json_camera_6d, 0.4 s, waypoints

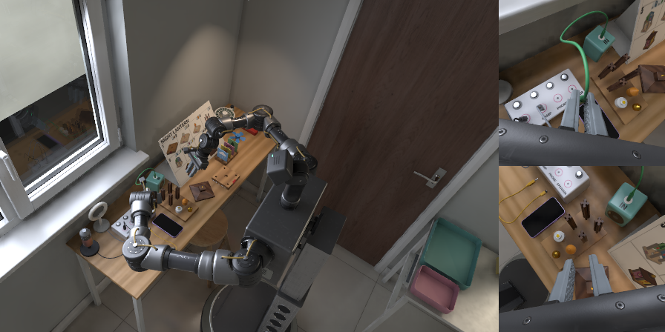R -292 33 1951, -50 71 50, -52 -71 48, 22. L -463 148 1817, -25 4 97, 97 -6 25, 9. Base. Camera 1744, 15 -64 -76
{"right": {"position": [-0.292, 0.033, 1.951], "rotation": [-0.696, 0.017, -0.718, -0.516, -0.707, 0.484], "gripper": 0.022}, "left": {"position": [-0.463, 0.148, 1.817], "rotation": [-0.067, -0.997, 0.027, 0.967, -0.059, 0.248], "gripper": 0.009}, "base": [0.000, 0.000, 0.000]}

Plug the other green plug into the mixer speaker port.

{"right": {"position": [-0.292, 0.033, 1.951], "rotation": [-0.697, 0.016, -0.717, -0.515, -0.707, 0.485], "gripper": 0.050}, "left": {"position": [-0.466, 0.146, 1.826], "rotation": [-0.121, -0.993, 0.012, 0.951, -0.112, 0.290], "gripper": 0.004}, "base": [0.000, 0.000, 0.000]}
